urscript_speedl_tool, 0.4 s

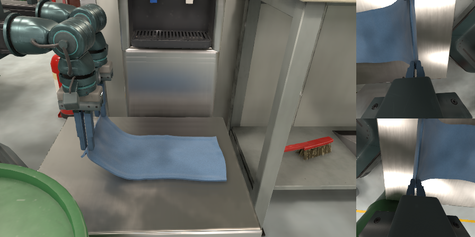R -192 381 507, -3 100 0, 100 3 4, 5. L -198 381 654, 0 100 0, -100 0 -5, 5. Camera 909, 2 52 85, 100 -3 0

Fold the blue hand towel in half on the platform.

speedl(in_tool([0.000, 0.037, -0.002, 0.00, 0.00, 0.00]), a=5) # right
rq_move(239) # right
speedl(in_tool([0.001, -0.037, -0.001, 0.00, 0.00, 0.00]), a=5) # left
rq_move(240) # left
